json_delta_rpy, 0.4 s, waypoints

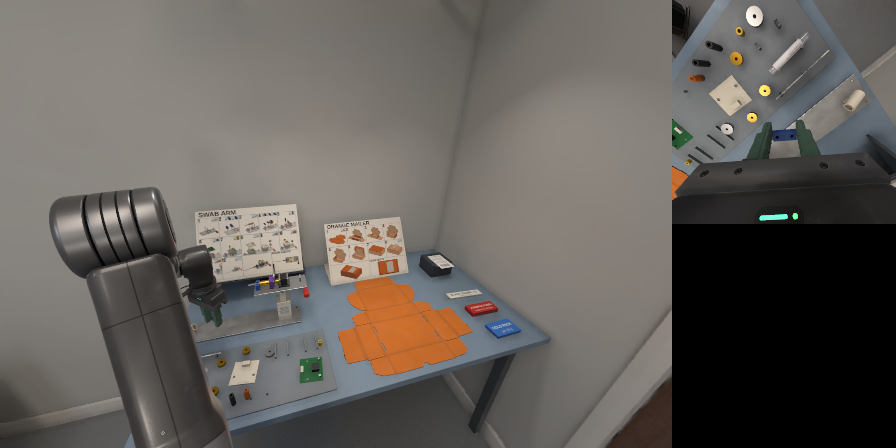R 564 -89 141, 0 1 -100, 88 47 0, 33. Camera -96 -58 707, 71 -58 -40, -63 -78 0

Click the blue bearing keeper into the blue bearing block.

{"arm": {"position": {"x": 22.6, "y": -81.6, "z": 52.5}, "rotation": {"roll": -0.3, "pitch": 0.1, "yaw": -29.8}, "grip": 0.21}}
